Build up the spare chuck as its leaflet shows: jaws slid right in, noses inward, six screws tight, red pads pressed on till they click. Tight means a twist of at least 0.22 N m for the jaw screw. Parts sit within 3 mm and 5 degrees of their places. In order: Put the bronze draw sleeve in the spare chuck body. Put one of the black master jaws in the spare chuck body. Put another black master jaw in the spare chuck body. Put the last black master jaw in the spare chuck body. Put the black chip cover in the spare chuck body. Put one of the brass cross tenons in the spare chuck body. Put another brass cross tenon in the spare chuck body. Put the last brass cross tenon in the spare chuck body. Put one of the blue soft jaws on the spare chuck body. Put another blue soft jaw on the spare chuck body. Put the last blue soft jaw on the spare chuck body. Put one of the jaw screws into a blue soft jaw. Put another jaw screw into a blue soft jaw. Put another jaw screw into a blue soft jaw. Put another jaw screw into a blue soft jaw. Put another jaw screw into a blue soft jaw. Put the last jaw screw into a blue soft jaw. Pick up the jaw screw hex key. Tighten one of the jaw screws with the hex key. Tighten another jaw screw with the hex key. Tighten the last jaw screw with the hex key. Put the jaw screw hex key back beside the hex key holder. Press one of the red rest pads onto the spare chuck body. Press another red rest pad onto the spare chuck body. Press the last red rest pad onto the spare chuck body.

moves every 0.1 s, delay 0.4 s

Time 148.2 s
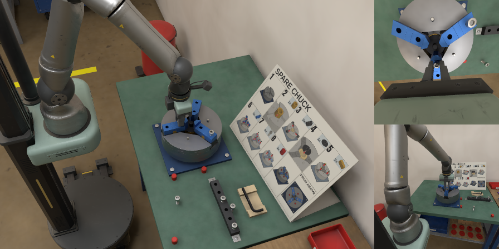C551 R498751458500600500531500405015e430637480

R500500500500500500510
R500500500500500500507
hold
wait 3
R500493500
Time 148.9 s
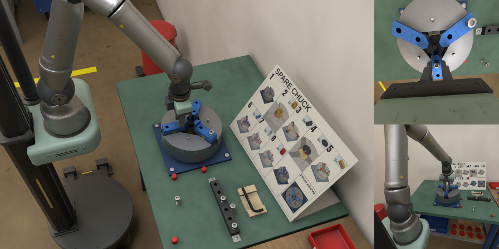C551 R498751458500600500531500405022e430637480

R500485498
R499483488
R499488475
R500500463
R500513456500500500503
R500521449
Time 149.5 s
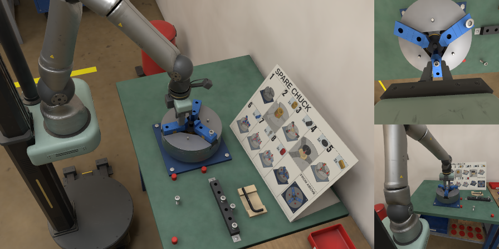C551 R498747458500600500531500405022e427636479

R500522445
R499522444
R499522445
R499522447
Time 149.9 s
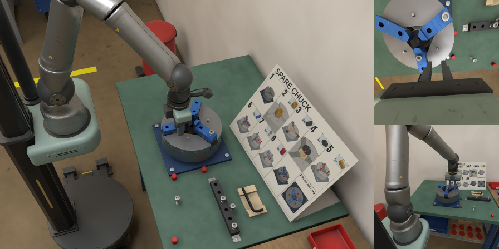C551 R498747443500600500531500405025e431637476

R499521451500501500503
R500523461
R500525473
R500522487e514512490
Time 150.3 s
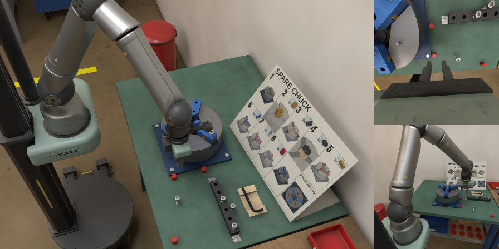C551 R497758416500600500531500405025e447646465

R500515495e509508497
R500507499
R499502500
hold
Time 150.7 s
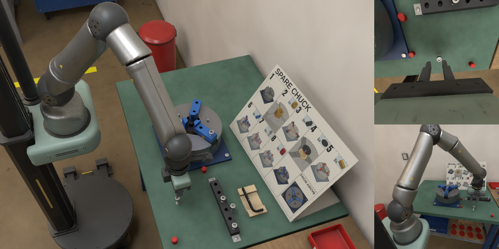C551 R497769401499600500530501405028e456653456

hold
hold
hold
hold
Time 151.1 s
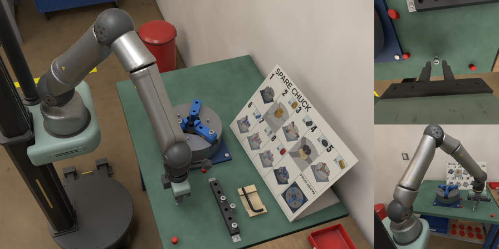C551 R497772401500600500530500405028e457654456

R501505500
R501511500
R501512500
R500509501
R500505501
R500502500
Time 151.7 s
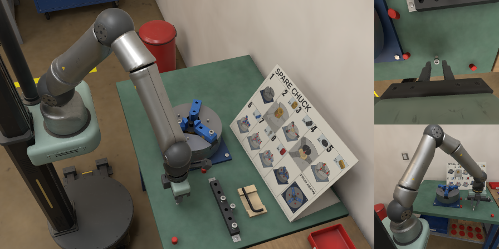C551 R497773401500600500530500405028e458655455

hold
R500500500500499500472
hold
hold
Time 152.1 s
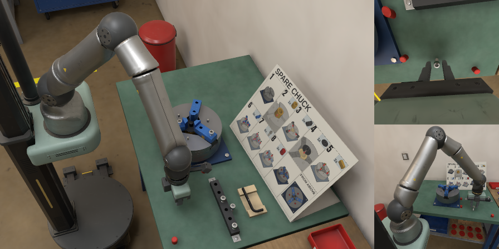C551 R497777401500600500530500405028e459656454

hold
hold
hold
R500492501
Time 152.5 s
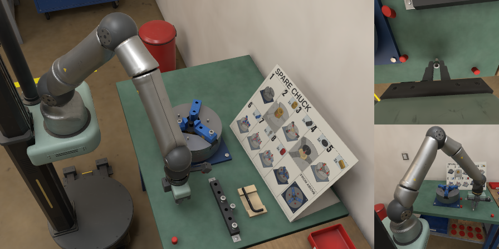C551 R497777401500600500531500405015e459656454

R500484503
R498475512
R496469523
R493468535
R492471544500500500500
R491471548
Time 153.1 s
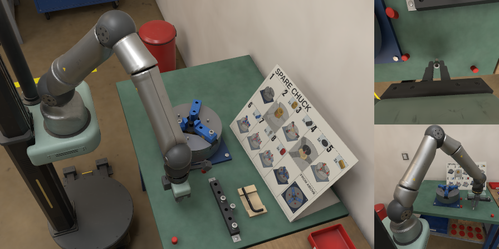C551 R497773401500600500531500405015e457654455

R491471550
R491471551
R491471550
R491473547
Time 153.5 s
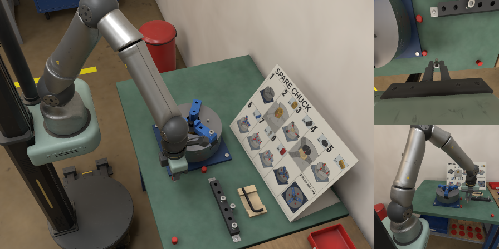C551 R494758418501600499531499405015e441642468

R492476543
R494487536
R495498527
R498507515
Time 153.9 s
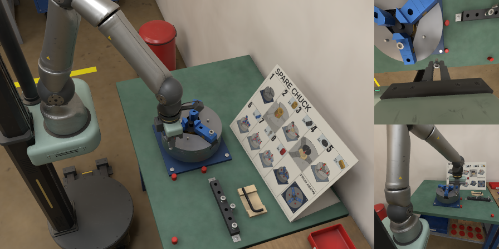C551 R490745440501600499531499405015e421634474

R499511505
R500508501
hold
hold
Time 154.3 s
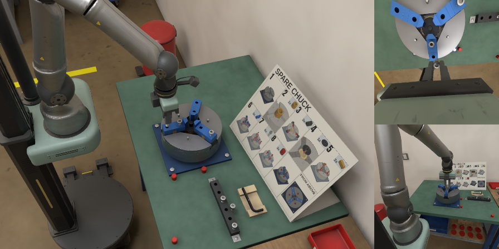C551 R488741454500600500531500405015e415633474

hold
hold
hold
hold
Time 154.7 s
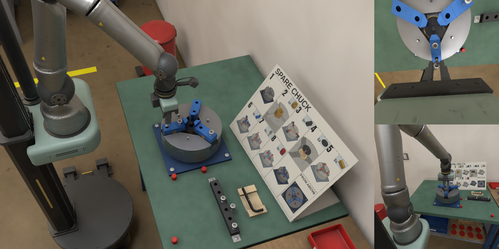C551 R488744455500600500531500405015e416633474

R500501500
R500504500
R500505501
R500505501
R500505500
R500506499
R500506500
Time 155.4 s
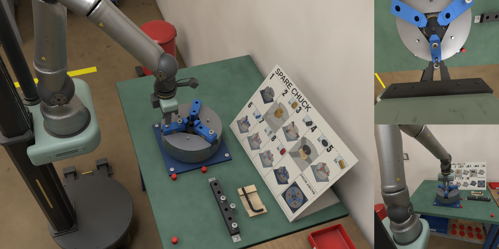C551 R488745455500600500531500405015e417634475

R500505501
R500505500
R500506500
R500506500
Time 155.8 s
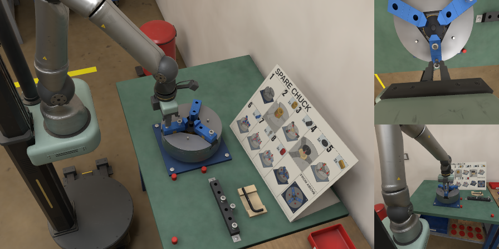C551 R488748455500600500531500405015e419634475

R500505500
R500503500
R500501500
hold
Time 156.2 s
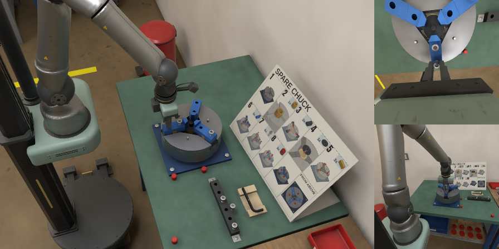C551 R488750455500600500531500405015e421634476

hold
R500501500500500500510
R500501500500500500507
hold
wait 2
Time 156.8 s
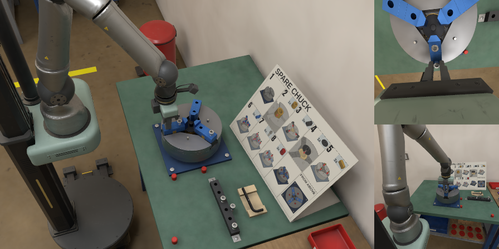C551 R488751455500600500531500405015e421635476

R500500500
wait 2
R500492500
R501485498500502500500
R508482490500506500500
R516485482500510500500
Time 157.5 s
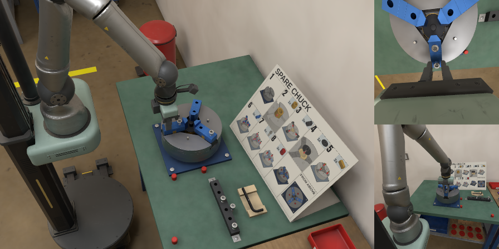C551 R488751455500600500531500405022e421635476

R524497473500515500500e528507506
R529509465500519500503
R534516461500521500500
R535518457500523500500
